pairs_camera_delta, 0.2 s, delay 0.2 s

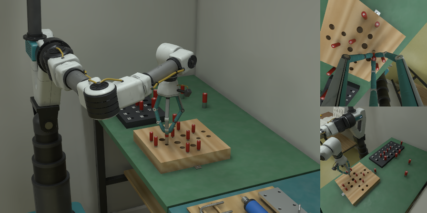R 27 89 1928, -2 92 39, -91 15 -40, 8, tips 0 -9 198, 9 6 199, -11 6 199. Base. Camera 1819, 0 -92 -40

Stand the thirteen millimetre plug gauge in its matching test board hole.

position x=-1 y=+9 z=+4 grip=-8 thumb thumb_x=+0 thumb_y=+7 thumb_z=-2 index index_x=-19 index_y=-4 index_z=-7 middle middle_x=+20 middle_y=-7 middle_z=-8 | base forward=+0 left=+0 turn_left=+0.0
